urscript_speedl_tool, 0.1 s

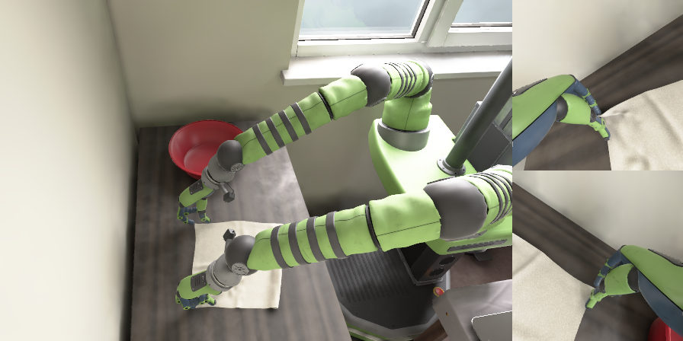R -97 868 601, 8 100 1, -98 8 -18, 14, tips 16 18 147, 15 64 144, 6 30 77. L -65 870 362, 8 100 2, 98 -8 18, 16, tips 16 -18 147, 15 -64 144, 6 -34 75. Camera 1703, 5 73 68, 100 -7 0

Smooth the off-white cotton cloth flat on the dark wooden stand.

speedl(in_tool([-0.002, 0.002, -0.069, 0.00, 0.00, 0.00]), a=5) # right
rq_move(222) # right
set_thumb([0.000, 0.000, 0.000]) # right
set_index([0.000, 0.000, 0.000]) # right
set_middle([0.000, 0.000, 0.000]) # right
speedl(in_tool([0.000, 0.003, -0.072, 0.00, 0.00, 0.00]), a=5) # left
rq_move(219) # left
set_thumb([0.000, 0.000, 0.000]) # left
set_index([0.000, 0.000, 0.000]) # left
set_middle([0.000, 0.000, 0.000]) # left
